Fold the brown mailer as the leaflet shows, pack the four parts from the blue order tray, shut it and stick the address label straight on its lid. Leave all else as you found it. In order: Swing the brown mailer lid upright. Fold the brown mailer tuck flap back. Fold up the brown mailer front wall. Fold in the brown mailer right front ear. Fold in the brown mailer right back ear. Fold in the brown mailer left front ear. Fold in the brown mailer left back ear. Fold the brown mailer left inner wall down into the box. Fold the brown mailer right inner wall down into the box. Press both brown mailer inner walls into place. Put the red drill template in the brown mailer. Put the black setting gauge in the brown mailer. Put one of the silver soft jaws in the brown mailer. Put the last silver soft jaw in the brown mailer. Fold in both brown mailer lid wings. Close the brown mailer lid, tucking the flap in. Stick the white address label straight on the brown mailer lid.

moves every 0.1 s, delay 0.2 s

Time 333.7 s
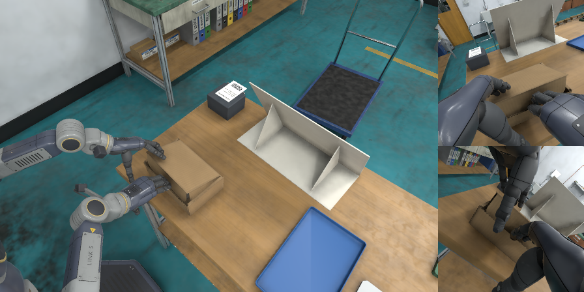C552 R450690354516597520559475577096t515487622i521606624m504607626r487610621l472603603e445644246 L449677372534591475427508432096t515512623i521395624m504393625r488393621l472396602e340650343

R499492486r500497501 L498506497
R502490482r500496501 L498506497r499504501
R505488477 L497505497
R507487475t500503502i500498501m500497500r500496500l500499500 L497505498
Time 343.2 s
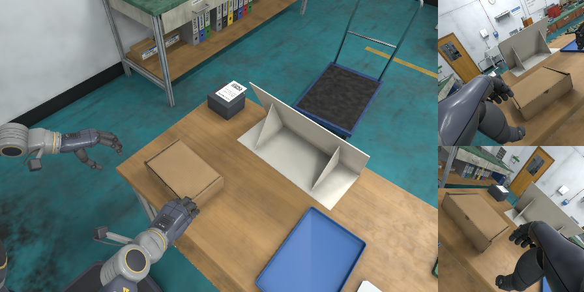C552 R477666326512595527541470586070t515505624i521590626m504590625r488590622l473591608e463605213 L422663374548588499422542453059t515490624i521417625m504416626r488416622l473415609e299630348

R505475512506495498500e503496500 L494484512504506488500t499500500i500501500m500503500r500502500l500501500
R506475511506495498500e505496501 L494483511504506488500t500501500m500502500
R506475511506496499500e504498501 L494484510504506488500t500501500m499500500r500502500l500502500
R505475511506496499500e502501502 L494484511503506489500i500501500m500501500
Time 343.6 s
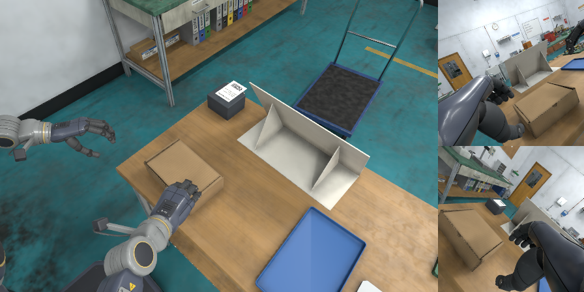C552 R479655332512592536534462586070t515505624i521590626m504590625r488590622l473591608e464603213 L419656380563578498427558463052t515486624i521419625m504418625r488418622l473416609e291618363

R505476511506495498500e502502503 L494484512503507489500r500502500
R505476511506495498500e503503504 L494484511504507488500t500495500i500503500m500502500r500501500l500501500
R505475511505496499500e504502504 L494484511504506488500t500498500i500502500m500502500r500501500l500501500
R506474511506496499500e505502505 L494483511503506488500t500495500i500503500r500501500l500501500e501491510
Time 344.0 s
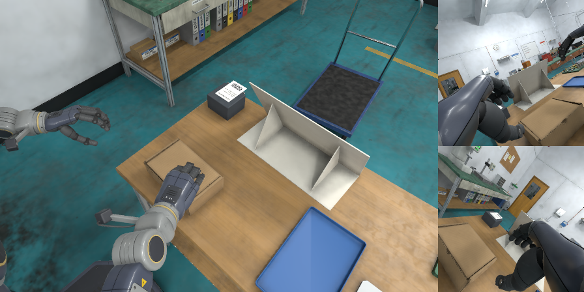C552 R482644337511589545527454585070t515505624i521590626m504590625r488590622l473591608e466604214 L418648385575566494435572474052t515487624i521420625m504419625r488420622l473418609e290608375

R506475511506496499500e506503506 L493483511503506488500t500499500i500501500m500502500r500502500l500502500
R505475511506496499500e507503507 L493484510504506488500t500496500i500502500e501501502
R505474511506495498500e507502508 L493484510504506489500t500501500i501500500m500501500r500502500l500502500e503506498
R505475512506495498500e508502509 L494484510503506489500t500501500m500501500e504509498
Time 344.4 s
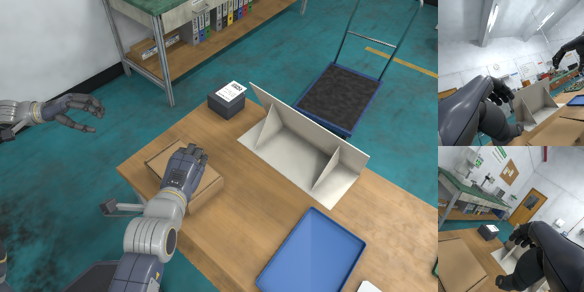C552 R485633343510584553521447582070t515505624i521590626m504590625r488590622l473591608e469604217 L415640390585551490448584483046t515483624i521423625m504422625r488421622l473419609e290605379

R504476512506496499500e508505510 L495483510503506488500t500500499i500501500l500501500e506512500
R504476511506496499500e505511511 L495483511504506488500t500499500m500502500r500501500e508514500
R504476511506495498500e502518514 L494483511504507488500t500500501i499500500m500501500r500502500l500502500e509516500
R505475511506495498500e501523518 L494484511503507488500t500496500i500502500m500501500e511517500
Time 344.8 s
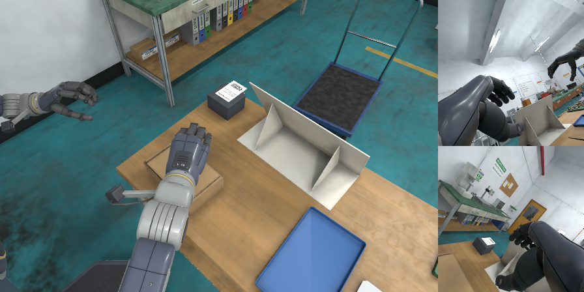C552 R488622349508579560514439578070t515505624i521590626m504590625r488590622l473591608e472607221 L414632395592536483462592492044t515482624i521423625m504423625r488423622l473421609e292610378

R505475511506496499500e501525521 L494485511503506489500t500498500m500502500r500502500e512518501
R506476512506496499500e502524524 L495485511504506489500t500495499i500503500e514518501
R505478511505496499500e505516522 L495485511503506489500t500501500i500501500e515517503
R503486506503498499500 L497491506502503493500t500501500
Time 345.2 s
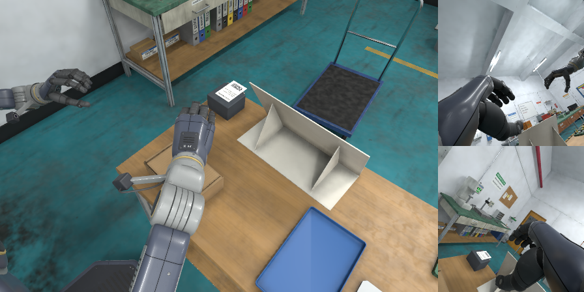C552 R490611354505574567507432573070t515505624i521590626m504590625r488590622l473591608e473617230 L411625400595521475479598500040t515480624i521425625m504425625r488425622l473423609e298618378

L499497501
hold
L498499498500500500500
hold
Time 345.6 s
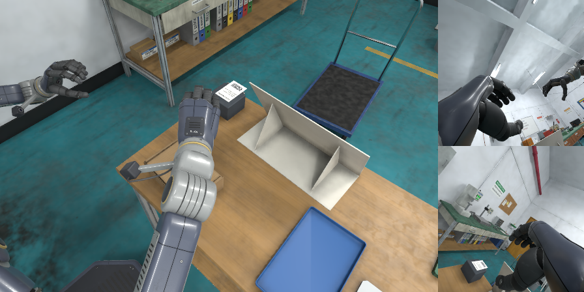C552 R492606357504571570504430571070t515505624i521590626m504590625r488590622l473591608e475618233 L411621403595513472487599503039t515480624i521426625m504426625r488425622l473423609e300620379

hold
L501500500
R500500499 L501499500
hold
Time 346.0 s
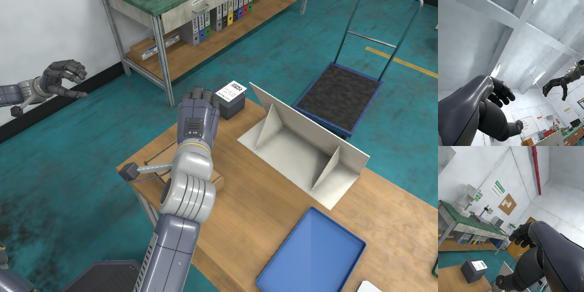C552 R492606357504571570504430571070t515505624i521590626m504590625r488590622l473591608e474618233 L410621402595514472487599503039t515480624i521426625m504426625r488425622l473423609e300620379

hold
hold
hold
B500501499
B499505495
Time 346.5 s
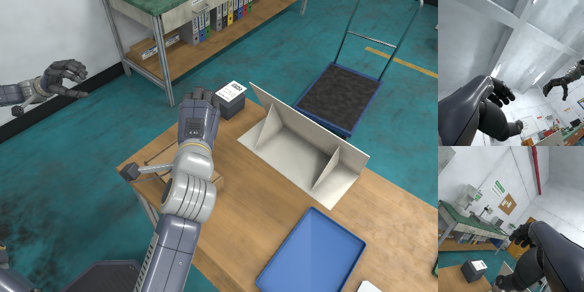C552 R492606357504571570504430571070t515505624i521590626m504590625r488590622l473591608e474618233 L411621402595514472487599503039t515480624i521426625m504426625r488425622l473423609e300620379

B499510488
B499516482
B499521477
B498526471
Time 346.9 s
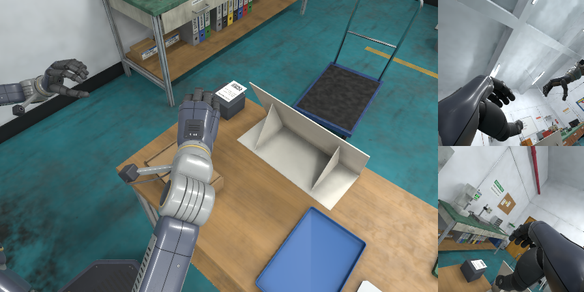C552 R491606355506571570506430571070t515505624i521590626m504590625r488590622l473591608e469618232 L412621403594514469487599504039t515480624i521426625m504426625r488425622l473423609e300620384

B498531465
B498536460
B498541455
B498545450
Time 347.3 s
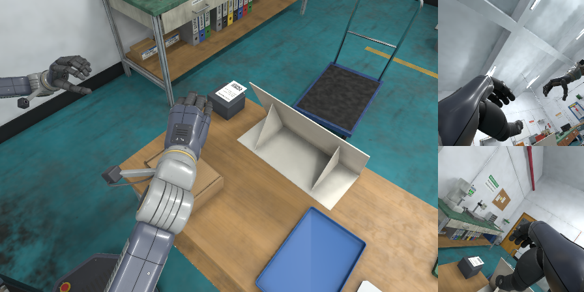C552 R487606352512571569512430570070t515505624i521590626m504590625r488590622l473591608e452618232 L412621407591514461487599505039t515480624i521426625m504426625r488425622l473423609e300620401

B498548446
B499552442
B499556438
B498558434
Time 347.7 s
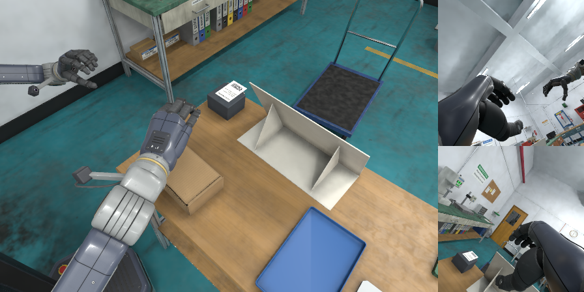C552 R480606348523571567523430567070t515505624i521590626m504590625r488590622l473591608e426618235 L415621414583514447488599507039t515480624i521426625m504426625r488425622l473423609e303620426

B498561432
B499563430
B499565427
B499567425
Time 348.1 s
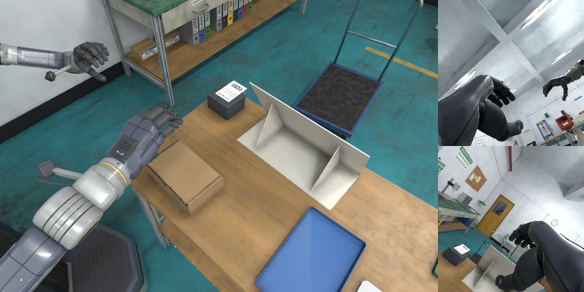C552 R471606344536571560537430561070t515505624i521590626m504590625r488590622l473591608e393618245 L420621422571514431490599509039t515480624i521426625m504426625r488425622l473423609e314620458

B499568424
B499568424
B499568424
B499568424
